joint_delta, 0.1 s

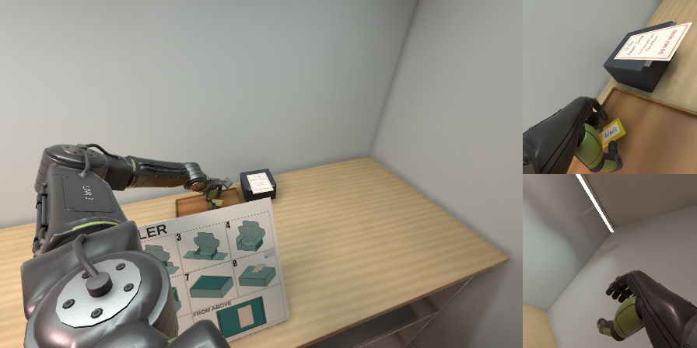R joints 57 113 -68 121 45 40 51, 397 -338 1238, 69 58 -43, 33 27 90, 44, tips 14 17 124, 21 77 125, 4 77 125, -12 77 122, -27 80 109. L joints 83 92 -117 81 61 -27 53, 375 663 865, 0 0 -100, -79 -62 0, 26, tips 16 -20 106, 16 -78 110, 6 -43 73, -10 -40 65, -21 -39 59. Torso joints 471. Base. Head 49 36. Camera 78 67 1457, 54 61 -58, 75 -66 0

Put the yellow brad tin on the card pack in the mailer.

R500500500500500500500501t500500500i500500500m500500500l500499500 L492491494492493511515499t500501500i500498500m500500501r500500501l500500501 B500500500
